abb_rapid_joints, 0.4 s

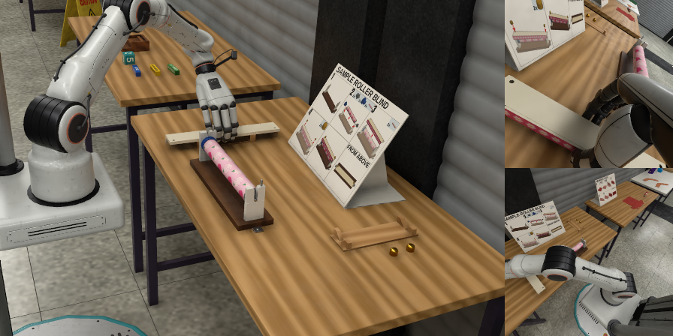R joints -41 49 73 -61 99 115, 613 298 38, 12 0 -99, -3 -100 0, 54, tips 22 24 177, 30 98 178, 6 99 177, -18 97 173, -39 101 155. Torso joints 504. Base. Camera -97 -1379 879, 38 79 -47, 91 -41 5
MoveAbsJ [-40.6,48.9,72.6,-61.1,98.9,115.3], vmax, fine, tool0;
g_MoveTo 53.7;
Set_thumb [21.5,23.6,177.0];
Set_index [29.8,98.0,178.4];
Set_middle [5.6,99.2,177.4];
Set_ring [-18.0,97.2,173.3];
Set_little [-39.1,100.5,155.2];
Set_torso [504.1];
Set_base [0.0,0.0,0.0];

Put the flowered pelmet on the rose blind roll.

MoveAbsJ [-40.5,47.8,72.7,-61.6,100.0,114.3], vmax, fine, tool0;
g_MoveTo 36.6;
Set_thumb [22.5,46.6,173.0];
Set_index [29.0,85.0,175.1];
Set_middle [5.6,93.8,176.4];
Set_ring [-18.0,94.2,172.3];
Set_little [-38.9,95.9,155.2];
Set_base [0.0,0.1,0.0];
